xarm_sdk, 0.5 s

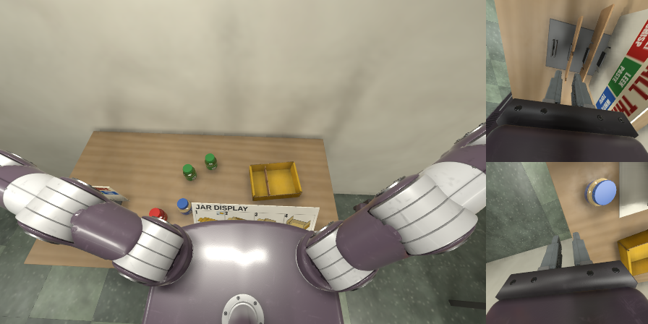R 207 -411 161, 0 0 -100, 16 99 0, 24. L 222 605 118, 0 -1 -100, 100 2 0, 22. Base. Camera 8 3 913, 51 1 -86, 3 -100 0
right.set_servo_cartesian([206.5, -410.9, 160.9, -180.0, 0.1, 170.9])
right.set_gripper_position(221)
left.set_servo_cartesian([221.9, 605.3, 118.2, 179.7, 0.7, 91.3])
left.set_gripper_position(202)
base.move(0.0, 0.0, 0.0)

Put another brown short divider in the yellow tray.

right.set_servo_cartesian([206.9, -410.5, 161.2, -180.0, 0.0, 170.9])
left.set_servo_cartesian([223.4, 637.8, 62.4, 179.8, 0.2, 89.6])
